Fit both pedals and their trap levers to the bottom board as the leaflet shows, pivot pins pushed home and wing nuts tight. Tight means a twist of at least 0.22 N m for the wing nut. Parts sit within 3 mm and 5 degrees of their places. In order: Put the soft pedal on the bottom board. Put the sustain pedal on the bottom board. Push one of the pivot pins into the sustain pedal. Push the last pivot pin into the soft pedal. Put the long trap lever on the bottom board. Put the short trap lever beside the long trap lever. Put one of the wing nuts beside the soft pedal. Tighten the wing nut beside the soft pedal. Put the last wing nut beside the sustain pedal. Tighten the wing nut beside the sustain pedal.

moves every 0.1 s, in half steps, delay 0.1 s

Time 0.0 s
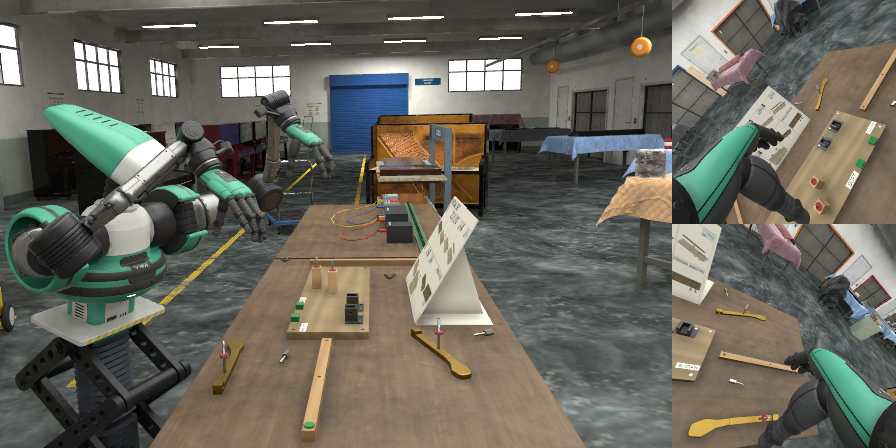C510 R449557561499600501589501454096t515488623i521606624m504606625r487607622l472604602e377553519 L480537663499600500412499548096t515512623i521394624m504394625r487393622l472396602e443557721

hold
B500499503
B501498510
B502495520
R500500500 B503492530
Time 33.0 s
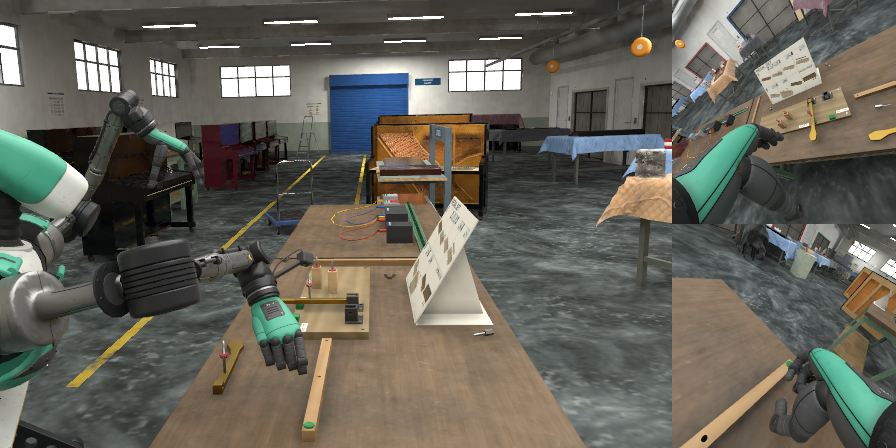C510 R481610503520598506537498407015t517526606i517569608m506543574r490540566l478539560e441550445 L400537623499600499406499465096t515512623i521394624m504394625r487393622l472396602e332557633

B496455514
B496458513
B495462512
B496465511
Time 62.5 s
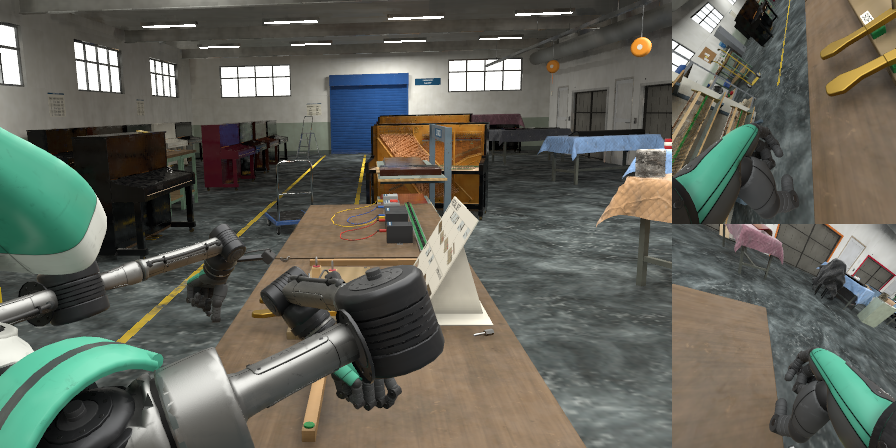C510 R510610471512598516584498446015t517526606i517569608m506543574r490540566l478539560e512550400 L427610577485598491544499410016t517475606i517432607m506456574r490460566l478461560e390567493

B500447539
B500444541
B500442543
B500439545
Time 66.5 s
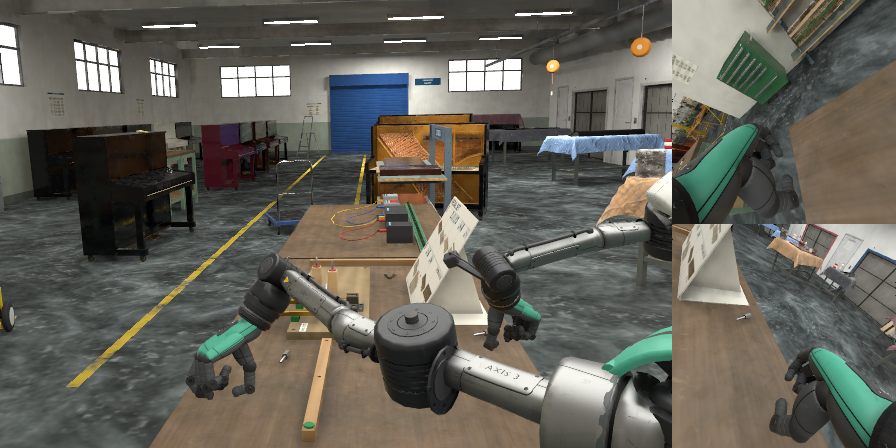C510 R577610529488598516575498566015t517526606i517569608m506543574r490540566l478539560e645549510 L453609478504598483598499518016t517475606i517432607m506456574r490460566l478461560e522567419

B500482513
B499486510
B500490507
B500494505
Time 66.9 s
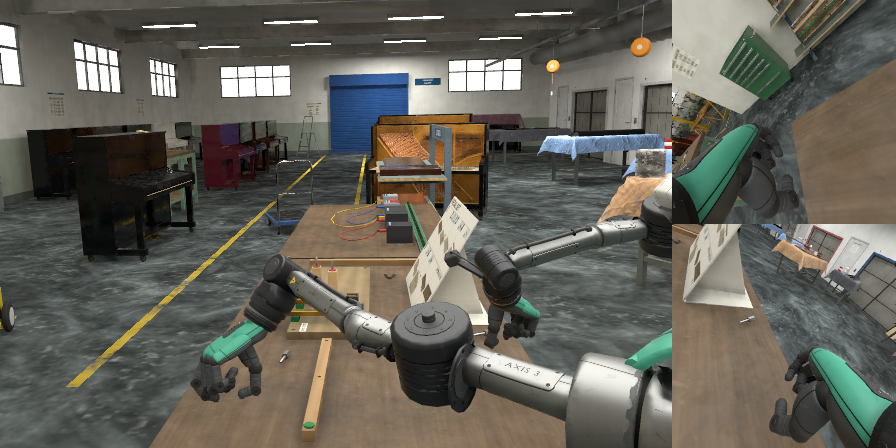C510 R578610532487598516573498569015t517526606i517569608m506543574r490540566l478539560e647549516 L455609476505598483598499521016t517475606i517432607m506456574r490460566l478461560e527567420

hold
hold
hold
hold
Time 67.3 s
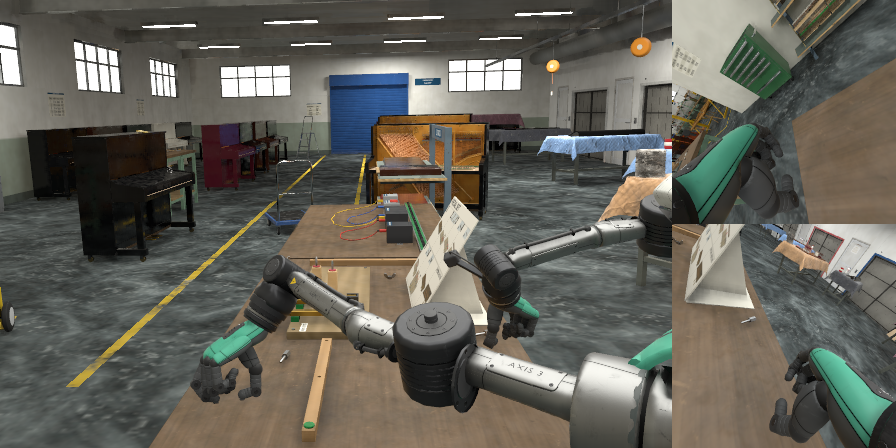C510 R577610532487598516572498569015t517526606i517569608m506543574r490540566l478539560e647550517 L455610476505598483598499522016t517475606i517432607m506456574r490460566l478461560e528567420

hold
hold
hold
R503502515500492500500i500499499
R507502534500482500500
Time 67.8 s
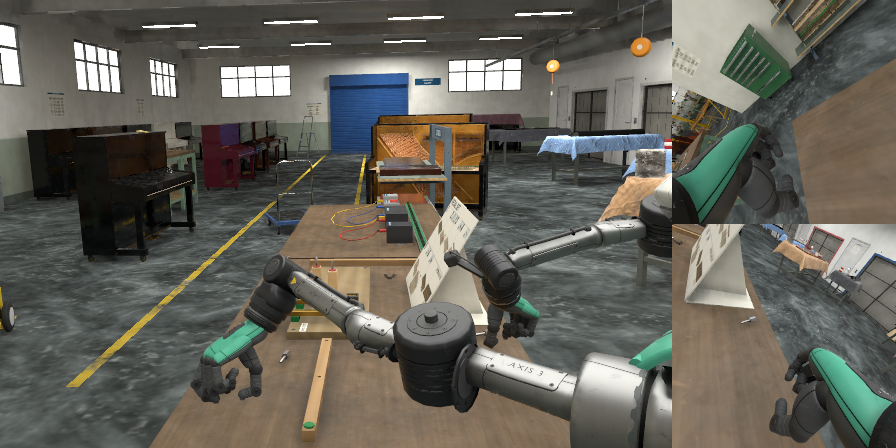C510 R577610532487598516572498569015t517526606i517569608m506543574r490540566l478539560e647550517 L455610476505598483598499522016t517475606i517432607m506456574r490460566l478461560e528567420

R512504555500470500500
R514504569498462501500
R517504583497454500500
R519502597499448498500e574506505
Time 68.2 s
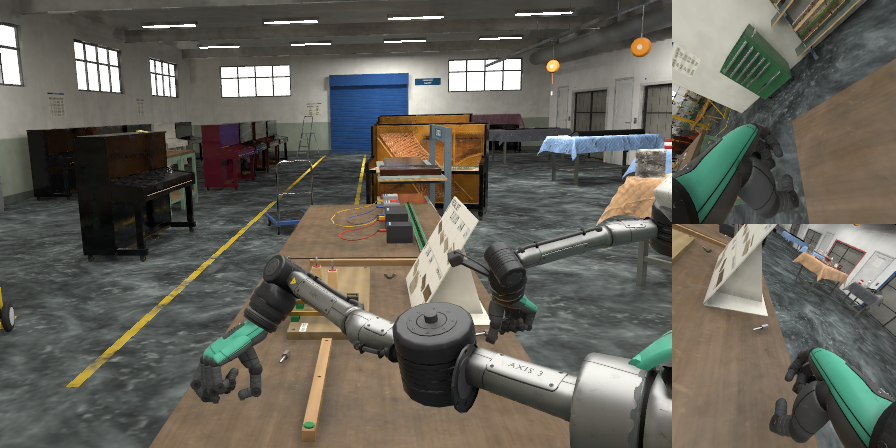C510 R579611542484598512557499582015t517526606i517568607m506543574r490540566l478539560e655551519 L455610476505598483598499522016t517475606i517432607m506456574r490460566l478461560e528567420

R521498607500444500500e576508501
R522496612500442500500e568514499
R523498613500444500500e555520498
R522504612500444500500e540520499
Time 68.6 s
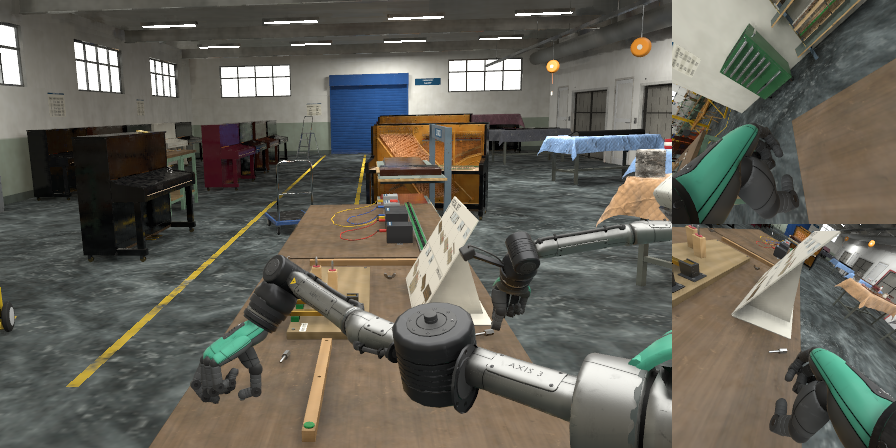C510 R582611563483598504522500598015t517526606i517568607m506543574r490540566l478539560e669553519 L455610476505598483598499522016t517475606i517432607m506456574r490460566l478461560e528567420

R517510605500448500500e522522500
R515518595500450500500e501522504
R510524578501458502500e495522503
R510532559501466502500e489524505
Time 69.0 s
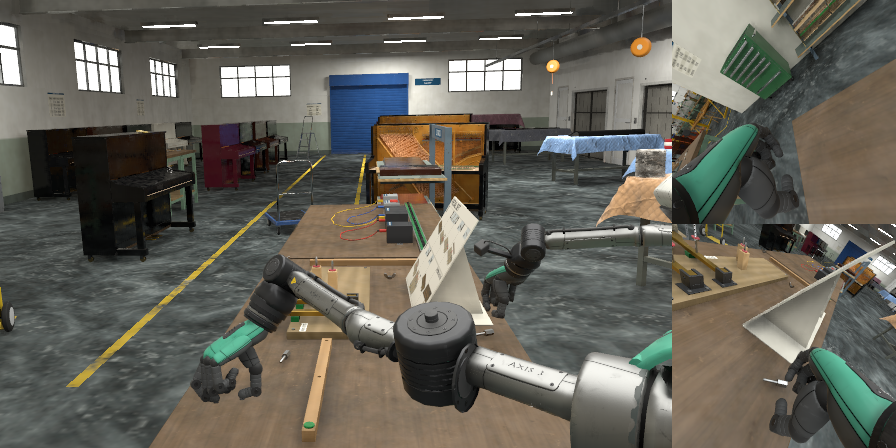C510 R586613584484599496484501599015t517526606i517568607m506543574r490540566l478539560e673557519 L455609476505598483598499522016t517475606i517432607m506456574r490460566l478461560e528567420

R505530535501474502500e492520503
R503526518501482502500e494512502
R502514506e498508501
R501506502e498504501
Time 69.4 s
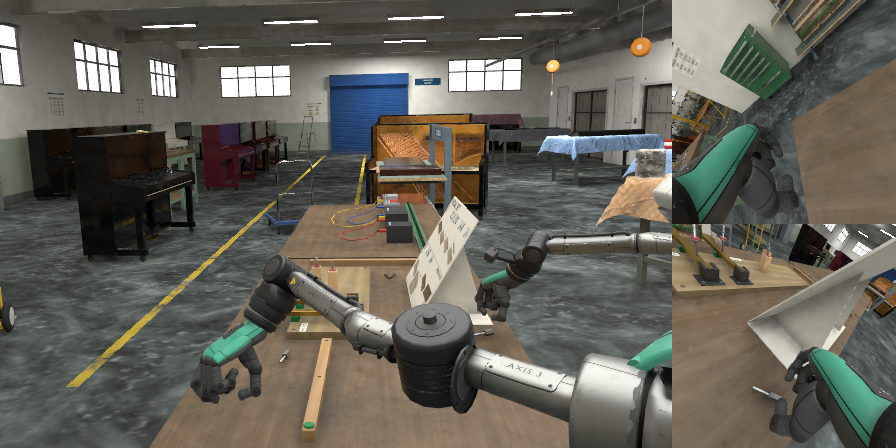C510 R587619593485599493465501594015t517526606i517568607m506543574r490540566l478539560e671561520 L455610476505598483598499522016t517475606i517432607m506456574r490460566l478461560e528567420

hold
hold
R502506499500498500500
R503512498
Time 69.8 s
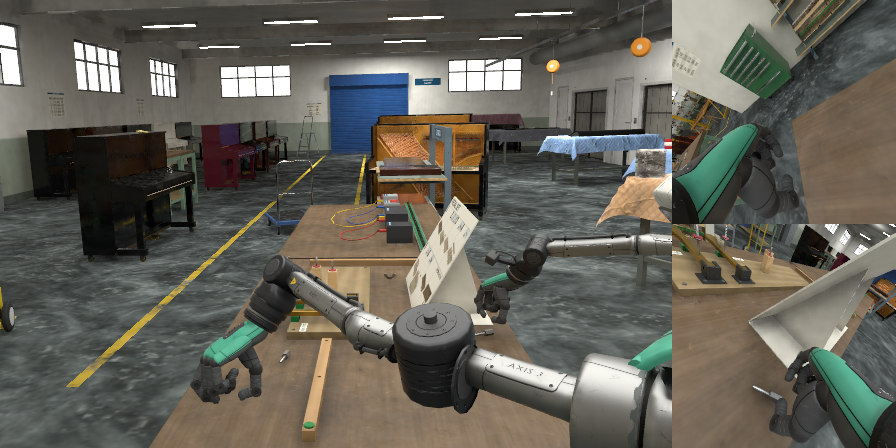C510 R587621593484599493463501593015t517526606i517568607m506543574r490540566l478539560e671561520 L455610476505598483598499522016t517475606i517432607m506456574r490460566l478461560e528567420

R500520497500498500500
R499524498
R499524498
R499520498
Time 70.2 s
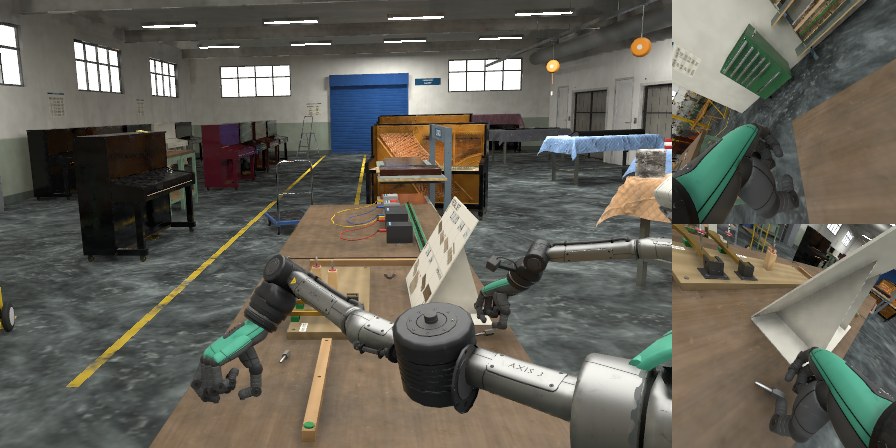C510 R587624593485599493462501593015t517526606i517568607m506543574r490540566l478539560e671563520 L455609476505598483598499522016t517475606i517432607m506456574r490460566l478461560e528567420

R499516498
R500510500
hold
hold
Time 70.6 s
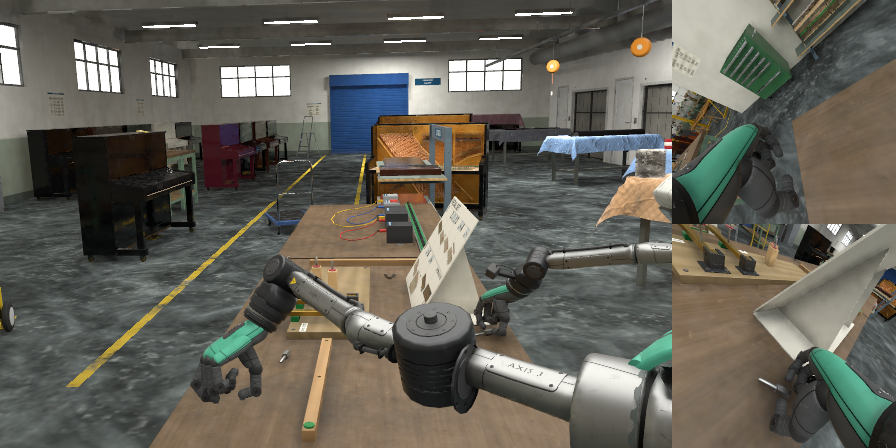C510 R587628593485599493462501593015t517526606i517568607m506543574r490540566l478539560e670564521 L455610476505598483598499522016t517475606i517432607m506456574r490460566l478461560e528567420

hold
R502504499500498500500t501505500i501495500 L515498494
R502506499 L534496486
L553492475
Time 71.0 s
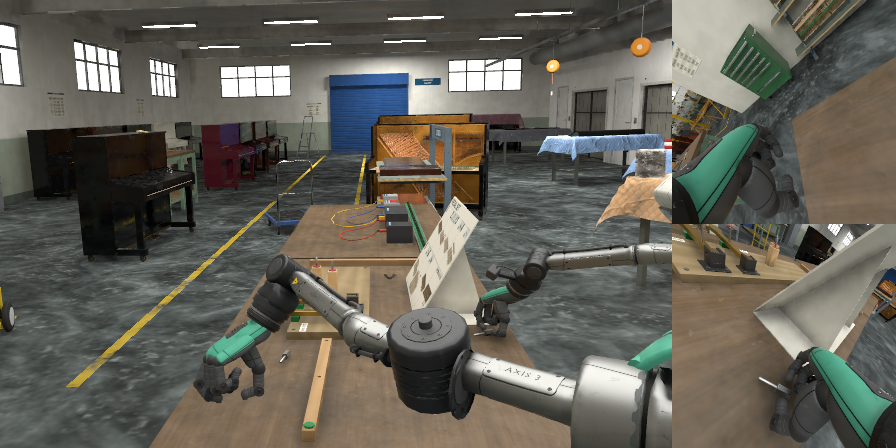C510 R587629593485599493461501592012t517528606i518566607m506543574r490540566l478539560e670564521 L457609475505598483598499522016t517475606i517432607m506456574r490460566l478461560e526568418

Ri500495500 L569486469
Rt500501500 L586478462
Rt500502500i500495500 L591470459e471508437
Rt500503500i501495500 L570456468e481478459
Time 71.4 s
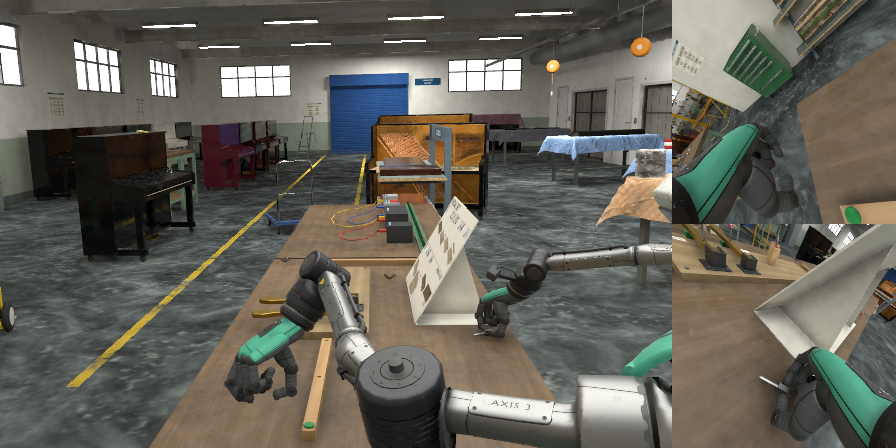C510 R587629592485599493461501592006t518531606i518561608m507543574r490540566l478539560e670565521 L470607470504599484598500522016t517475606i517432607m506456574r490460566l478461560e516574402

R500500500t500504500i501495500 L536444482e491448480
Rt500500499i500499499 L496450501e502448506
R500500500t500503498i500497498m500500499r500500499l501500499 L465466512e509466523
R500494500m500500497r500500497l501500498 L458482517e512480528
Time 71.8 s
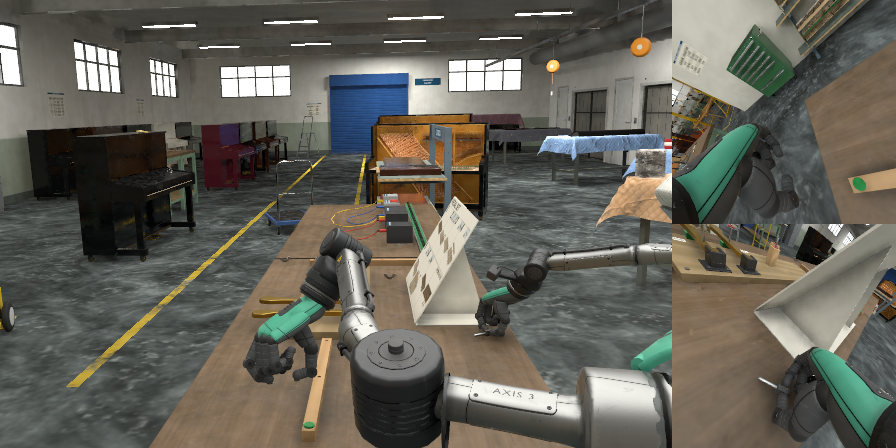C510 R587629592485599493461501592003t517532606i518558608m507543574r490540566l478539560e670564521 L477597466505599483598499522016t517475606i517432607m506456574r490460566l478461560e514567397

R498486501t501504499i501496499l500500497 L468490513
R499474498m500500497r500500497 L483492507
R500468497t500504499i501495498m500500498r500501498l500501498
R502464499t500506498i501494497m500500498r500501498l500501498
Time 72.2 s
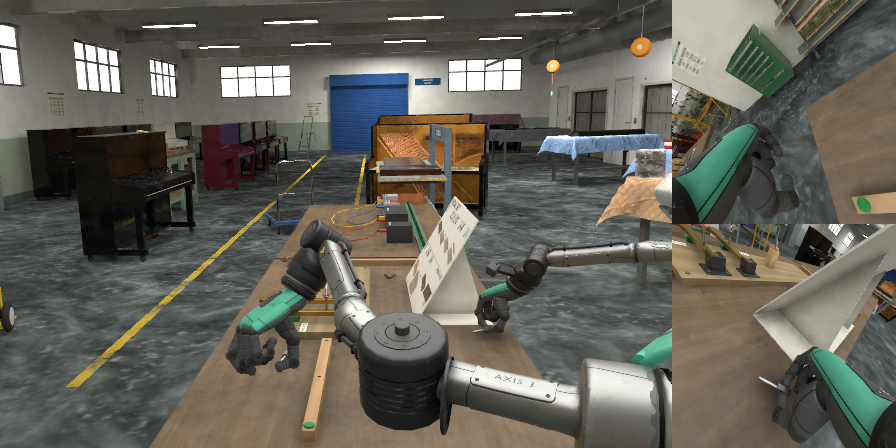C510 R587627593485599493461501592002t518533606i519557608m507543571r490540563l479539557e670563520 L471595468506598483598498522016t517475606i517432607m506456574r490460566l478461560e516564402

R499468498i501493496m500500498r500501498
R499480498t500507496m500500498r500501498l500501498
hold
Rt501509496i502491496m500501498r499501498l500501498
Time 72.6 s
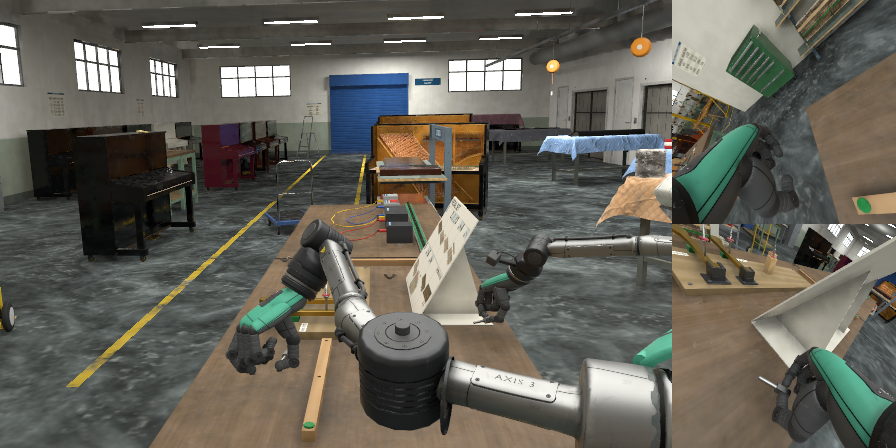C510 R587621592485599493461501592001t518534606i518557608m507543568r490542560l478541554e671562520 L471595468505598483598499522016t517475606i517432607m506456574r490460566l478461560e516563401

hold
Rt501510495i502490494m500501498r500501498
R500500500m500501497r500501498l500500499
hold
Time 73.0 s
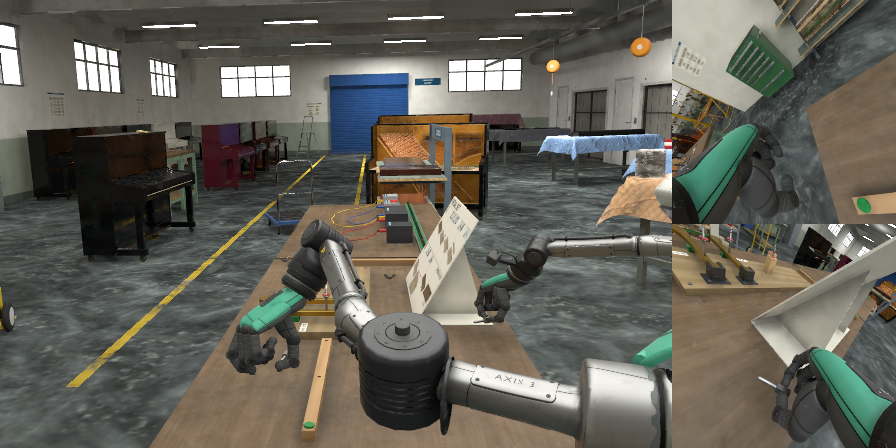C510 R587621592485599493461501592002t518534607i520557609m507544566r490543558l478541553e671562520 L471595468505598483598499522016t517475606i517432607m506456574r490460566l478461560e516564401

B500503498
B501508495
Rt500511494i501489493m500500499r500500499l501501499 B502513491
B502517489
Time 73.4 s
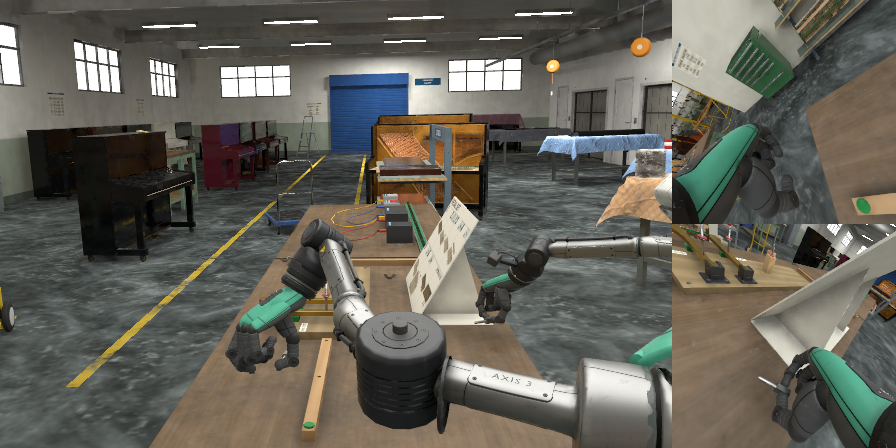C510 R588621592484599493462501593002t518534607i520557609m507545564r490543557l478541552e671562519 L471594469505598483598499521016t517475606i517432607m506456574r490460566l478461560e515564401

B502520487
B503524484
B504528481
B504533478
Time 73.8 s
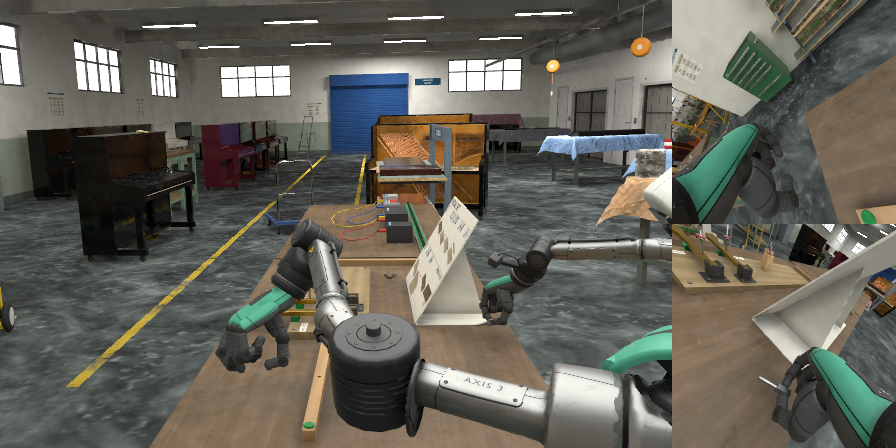C510 R588621589484599493465501594002t518534607i518557609m507545563r490543556l478542551e669562513 L467594470504598483598499517016t517475606i517432607m506456574r490460566l478461560e508564401

B505537476
B506541473
B506544471
B506547468
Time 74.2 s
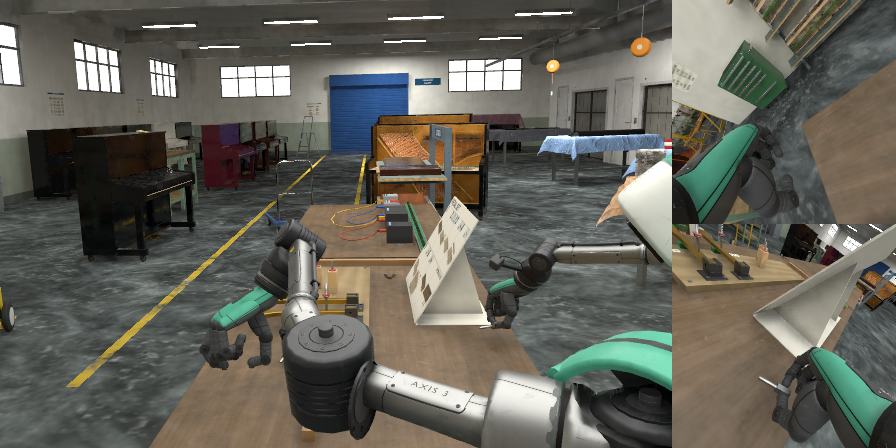C510 R589621582484599495473501596002t518534607i518557609m507545563r490543556l478542551e664562501 L459595473503598483600499509016t517475606i517432607m506456574r490460566l478461560e496564401

B507550466
B508554464
B508557462
B509560460
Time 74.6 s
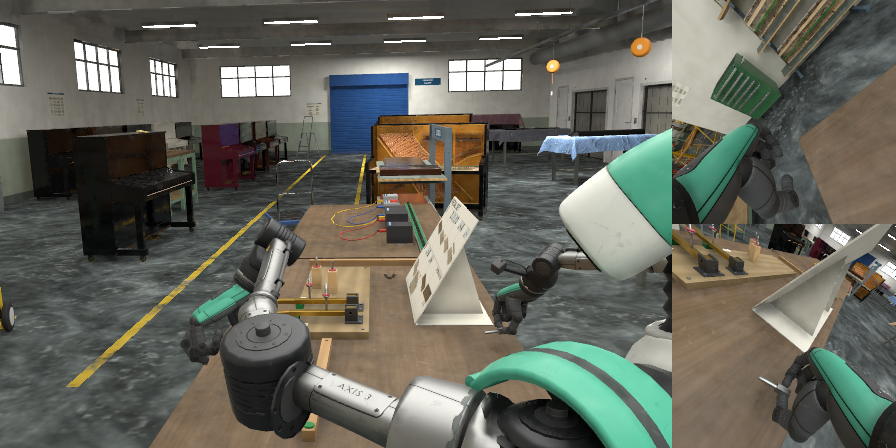C510 R590621573483599496483501599002t518534607i518557609m507545563r490543556l478542551e657562486 L450594478501598482600499499016t517475606i517432607m506456574r490460566l478461560e480564402

B509562459
B510565457
B510567455
B511569454
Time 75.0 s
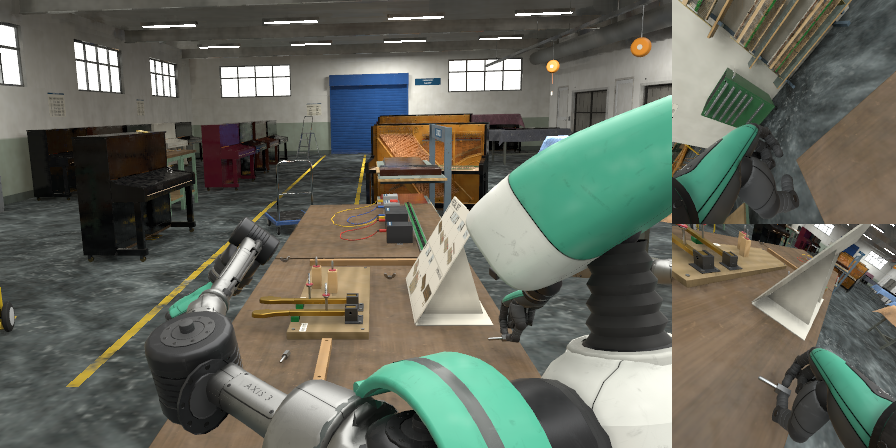C510 R590621563483599498493501600002t518534607i518557609m507545563r490543556l478542551e646562468 L440595484499598482599499489016t517475606i517432607m506456574r490460566l478461560e460564406

B511571453
B511573451
B511574450
B512576450
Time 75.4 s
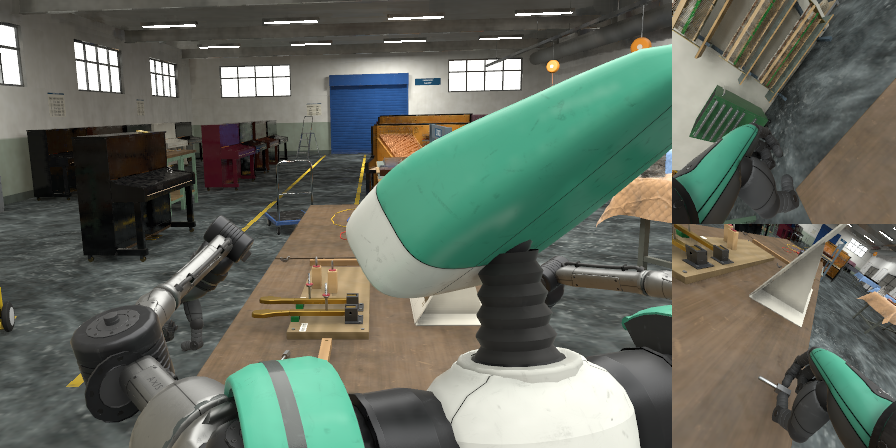C510 R588621550483599501509501600002t518534607i518557609m507545563r490543556l478542551e631562449 L428595495497598483596499474016t517475606i517432607m506456574r490460566l478461560e438564413

B512577449
B512577448
B513578448
B513579448
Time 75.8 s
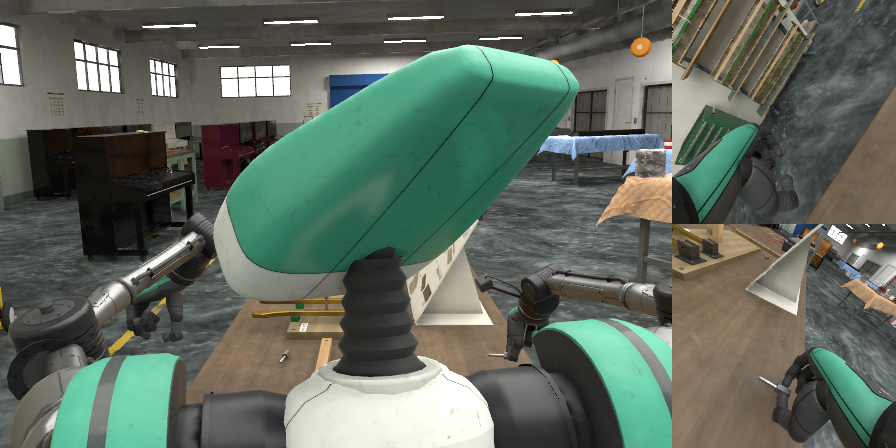C510 R584621537483599503524501597002t518534607i518557609m507545563r490543556l478542551e612562431 L417595506494598483591499460016t517475606i517432607m506456574r490460566l478461560e416564425

B512578447
B512578448
B513578448
B513577448
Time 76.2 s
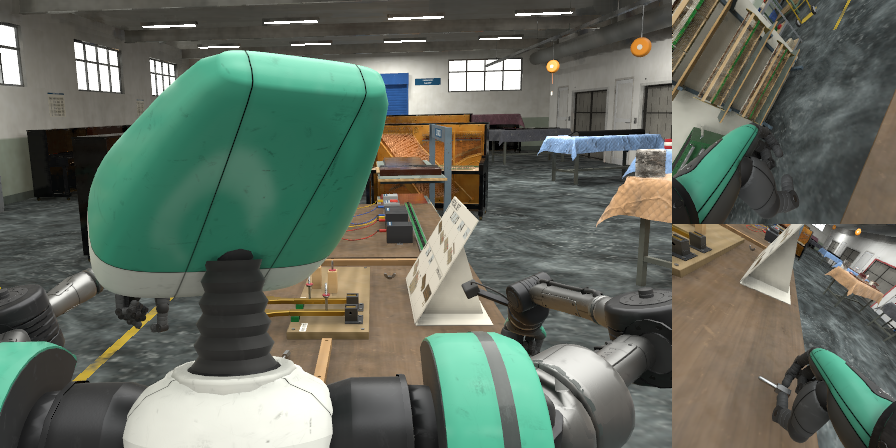C510 R578621525484599506538501592002t518534607i518557609m507545563r490543556l478542551e589562416 L408594520492598485584499446016t517475606i517432607m506456574r490460566l478461560e395564439

B512576449
B511576450
B511574450
B512573451
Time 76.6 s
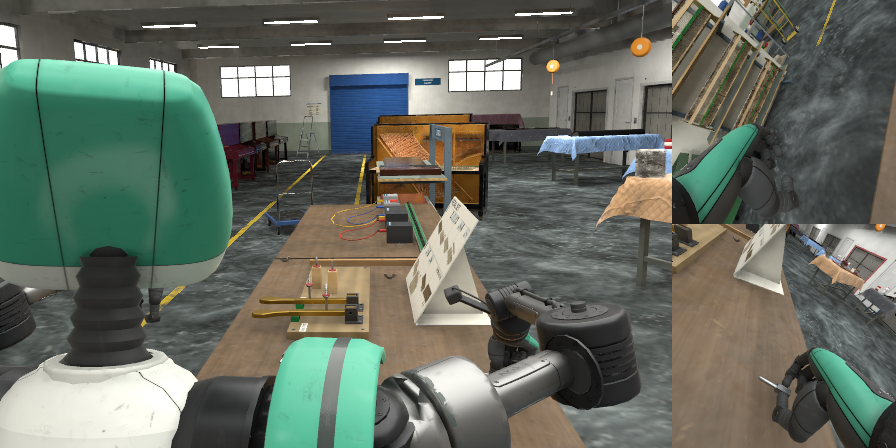C510 R571621515485599508551501586002t518534607i518557609m507545563r490543556l478542551e565562405 L402595535489598486575499434016t517475606i517432607m506456574r490460566l478461560e377564457

Rt500510495 B511571453
B511569454
B510567455
B510565457
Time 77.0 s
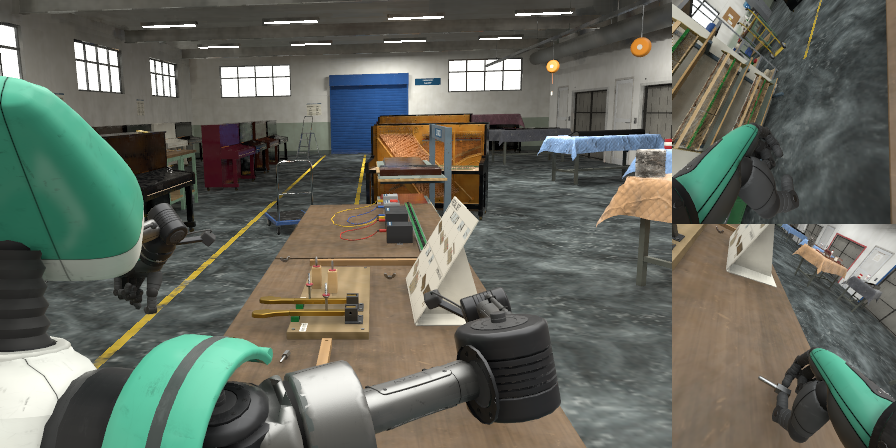C510 R564621507486599510561501579002t518534607i518557609m507545563r490543556l478542551e542562398 L399595547488598487567499426016t517475606i517432607m506456574r490460566l478461560e362564475

B509562459
B509559461
B508557462
B508554464
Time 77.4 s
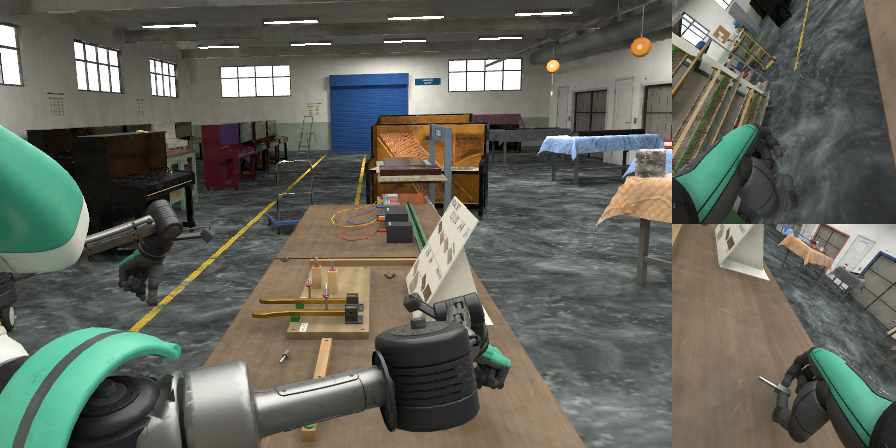C510 R554621499488599512571501570002t518534607i518557609m507545563r490543556l478542551e521562395 L396595561486598489556499417016t517475606i517432607m506456574r490460566l478461560e352564493

B507550466
B506547469
B506544471
B506540473
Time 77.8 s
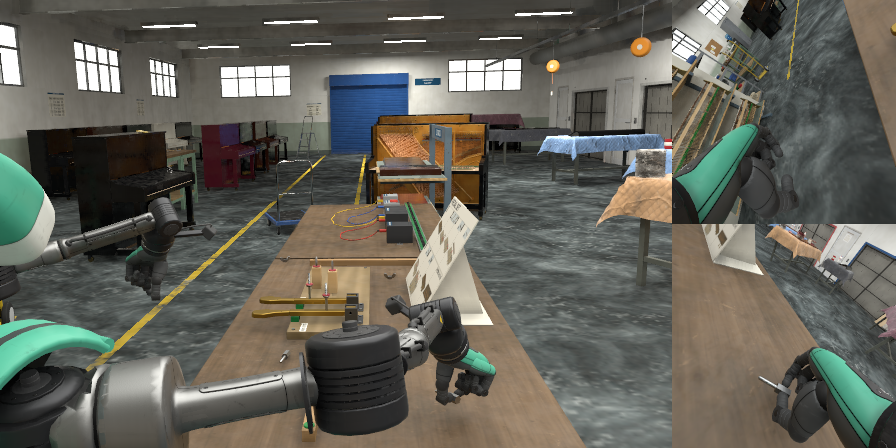C510 R548621495489599513577501564002t518534607i518557609m507545563r490543556l478542551e503562394 L396595570485598490549499413016t517475606i517432607m506456574r490460566l478461560e345564508

B505536476
B504532479
B503528481
B503524484
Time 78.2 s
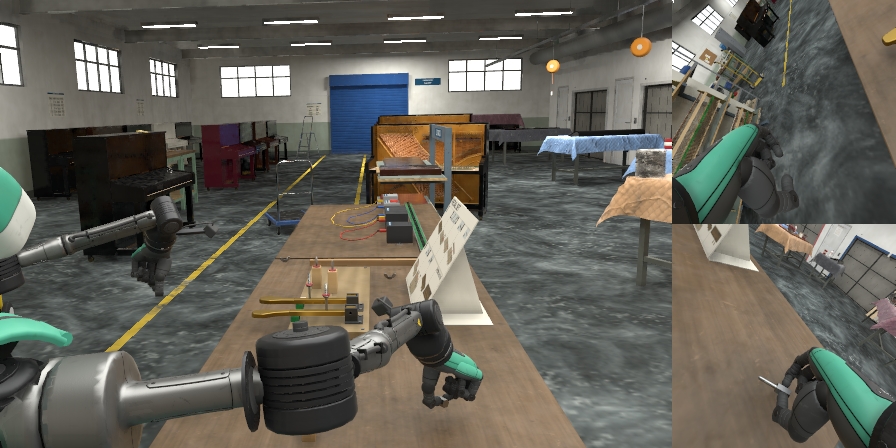C510 R542621492490599513582501557002t518534607i518557609m507545563r490543556l478542551e491562394 L397595579485598491542499409016t517475606i517432607m506456574r490460566l478461560e341564520

B502520487
B502516489
B501512492
B501508495
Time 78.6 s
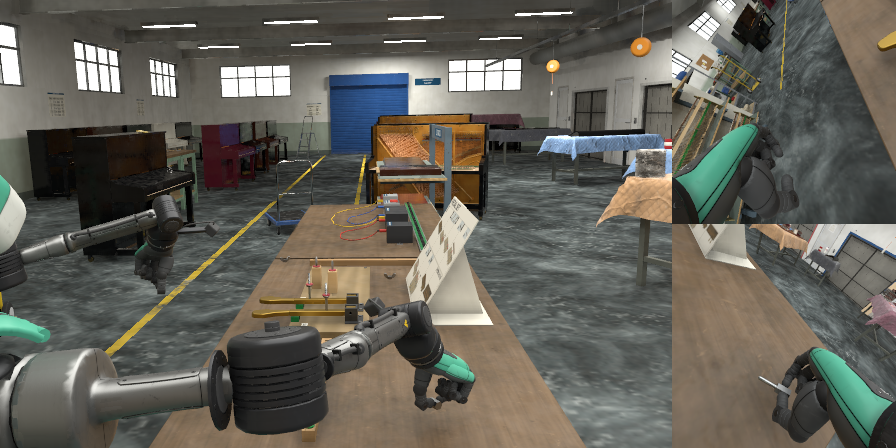C510 R539621490490599514584501554002t518534607i518557609m507545563r490543556l478542551e484562394 L397595583484598492538499408016t517475606i517432607m506456574r490460566l478461560e339564526

hold
B501503497
B503507494
B505513489
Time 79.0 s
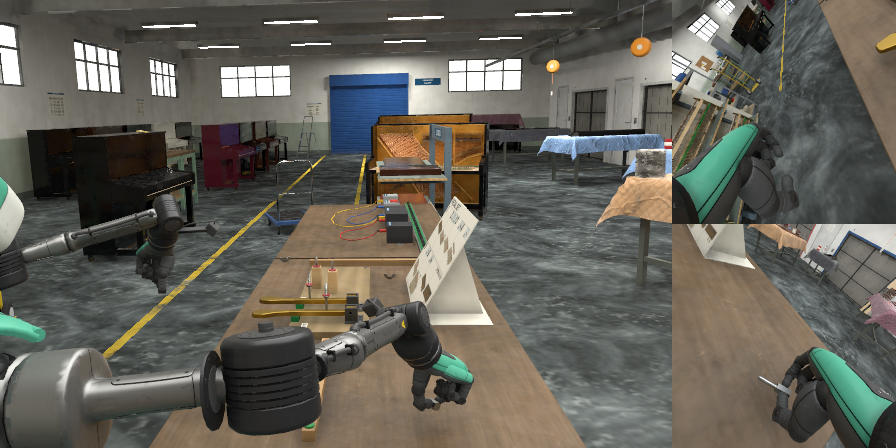C510 R539621490490599514584501554002t518534607i518557609m507545563r490543556l478542551e482562395 L397595583484598492538499407016t517475606i517432607m506456574r490460566l478461560e339564528

B507519485
B509525481
B511531476
B513536472
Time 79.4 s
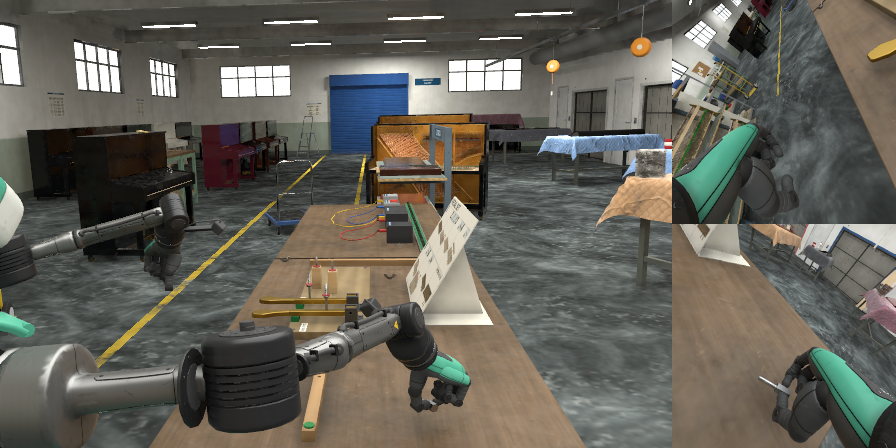C510 R537621488491599514587501549002t518534607i518557609m507545563r490543556l478542551e477562396 L401594589484598493533499406016t517475606i517432607m506456574r490460566l478461560e339564536

B516541468
B518545464
B519550460
B521554457
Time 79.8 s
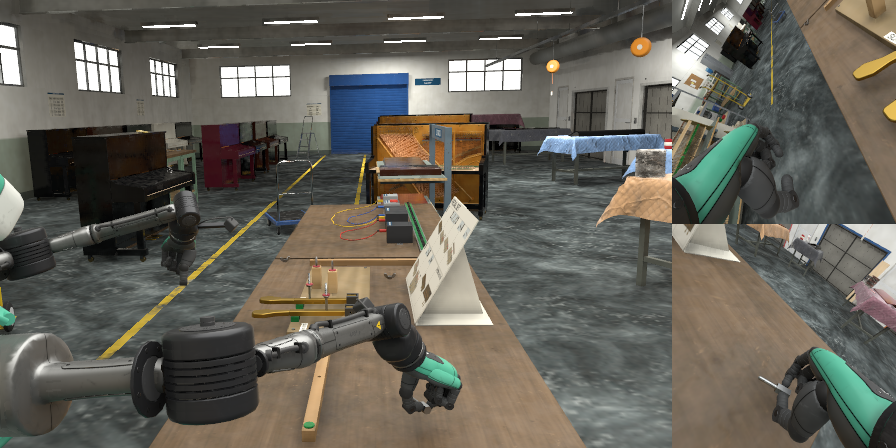C510 R534621486492599515591501540002t518534607i518557609m507545563r490543556l478542551e466562400 L408595600483598495524499403016t517475606i517432607m506456574r490460566l478461560e342564552

B523558454
Rt500510496i502489492 B524561451
B525564448
B527566447
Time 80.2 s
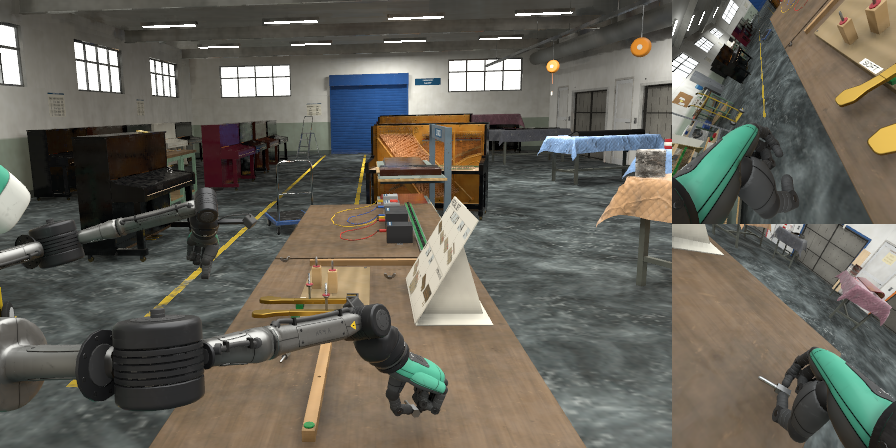C510 R529621484495599516596501528002t518534607i518557608m507545563r490543556l478542551e450562408 L420595613483598497510499401016t517475606i517432607m506456574r490460566l478461560e347564574

B527568445
B528570444
B528571443
B529571443
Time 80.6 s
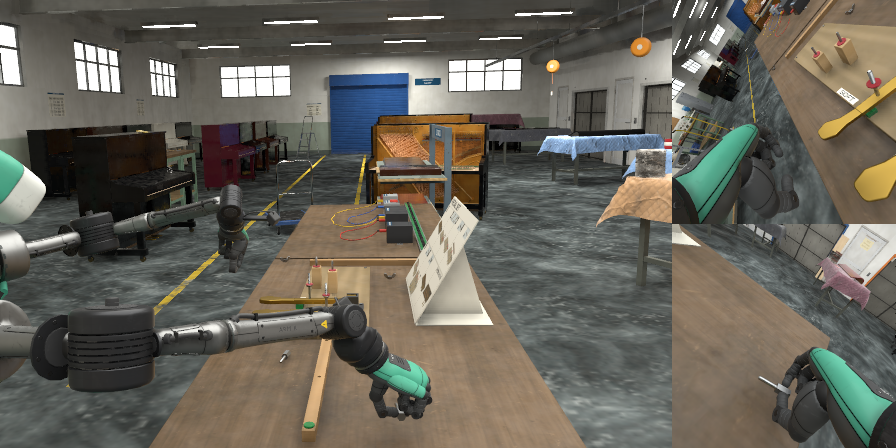C510 R524621481497599517599501512002t518534607i518556608m507545563r490543556l478542551e433562419 L436594627482598500494499400016t517475606i517432607m506456574r490460566l478461560e358564599

B529571443
B529571444
B528570444
B527568445
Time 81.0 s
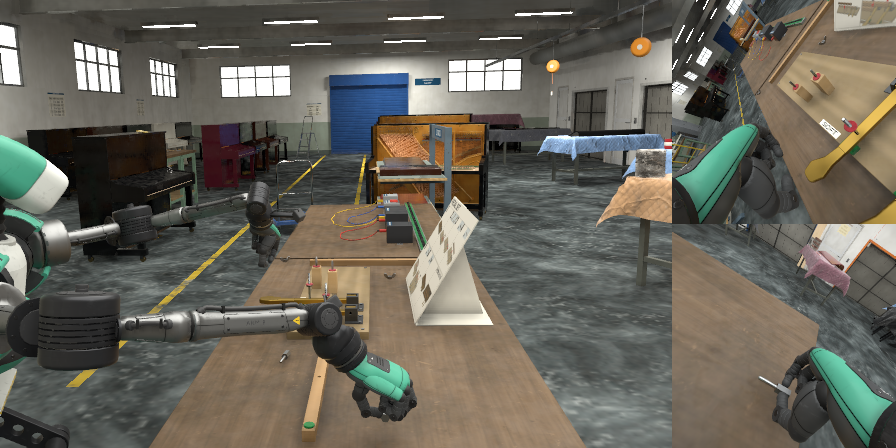C510 R517621481500599517600501495002t518534607i518556608m507545563r490543556l478542551e418562434 L455595639483598503478499402016t517475606i517432607m506456574r490460566l478461560e373564624

B526567447
B525564449
B524561451
B523558454
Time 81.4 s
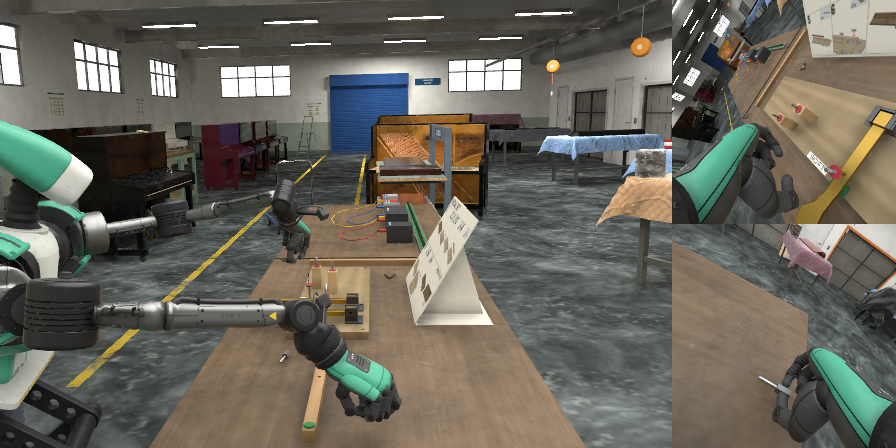C510 R512621481502599517598501482002t518534607i518556608m507545563r490543556l478542551e406562449 L471595645483598505465499406016t517475606i517432607m506456574r490460566l478461560e391564645

B521555457
B520550460
B518546463
B516541467
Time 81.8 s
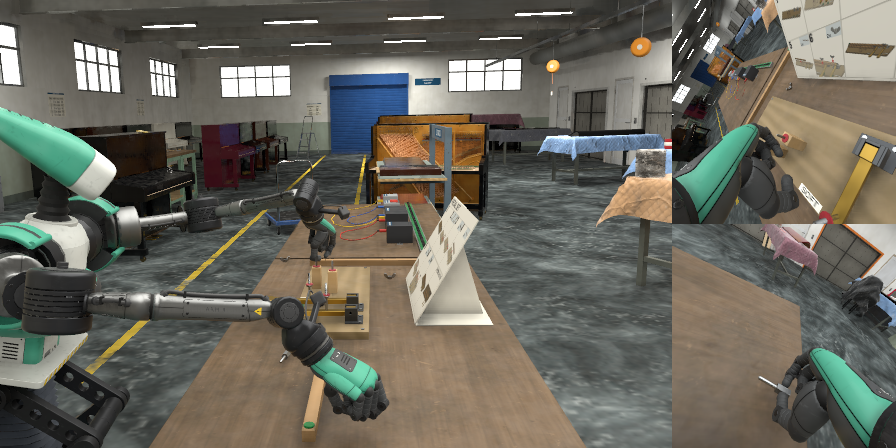C510 R507620481505599516595501468002t518534607i518556608m507545563r490543556l478542551e398562464 L490595650484598507452499412016t517475606i517432607m506456574r490460566l478461560e408564659

B513536471
R499498498 B511530476
B509525480
B507520485
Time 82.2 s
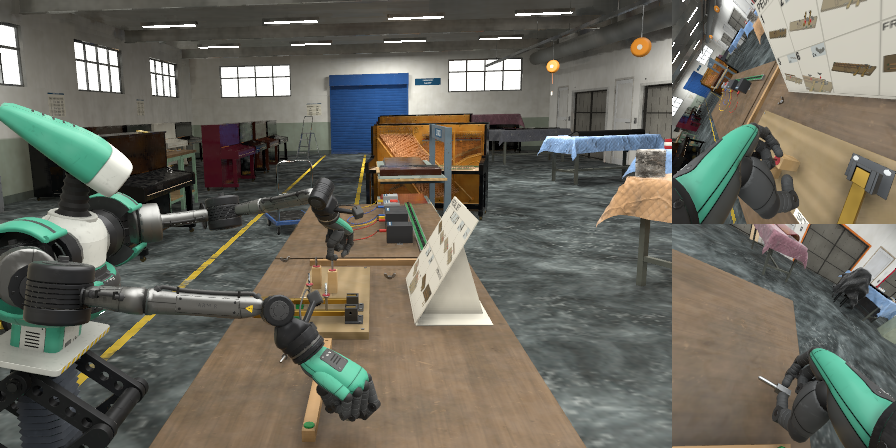C510 R504621482506599516592501461002t518534607i518556608m507545563r490543556l478542551e393562474 L500595652485598508445498416016t517475606i517432607m506456574r490460566l478461560e421564668

B505514489
B503508494
hold
hold
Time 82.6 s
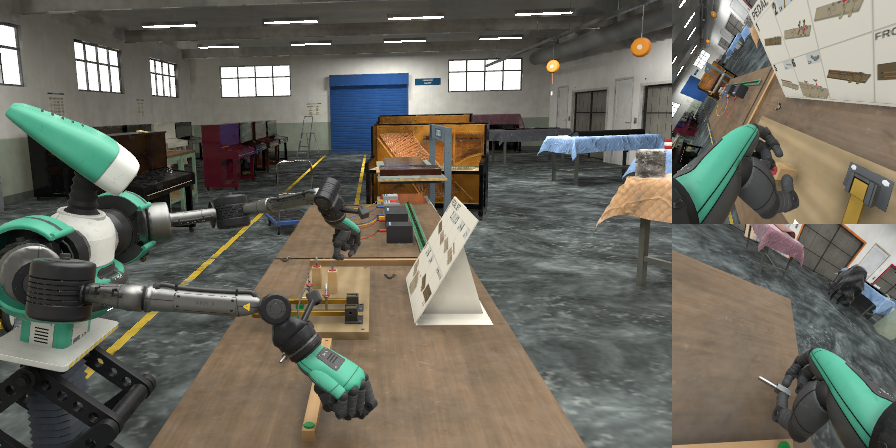C510 R503621482506599516591501458002t518534607i518556608m507545563r490543556l478542551e392562478 L504595652485598509443498418016t517475606i517432607m506456574r490460566l478461560e426564671

hold
hold
hold
hold
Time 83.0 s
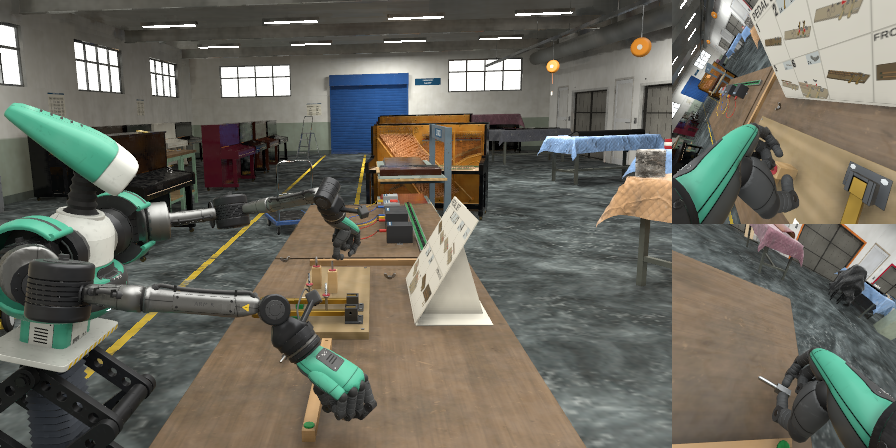C510 R503621482506599516591501458002t518534607i518556608m507545563r490543556l478542551e392562478 L504595652485598509443499418016t517475606i517432607m506456574r490460566l478461560e426564671

hold
hold
R501484512500498500500 L496490498503506498500
R501470526500496500500 L491482497508514497500
R502466552500492500500 L485480496512522496500
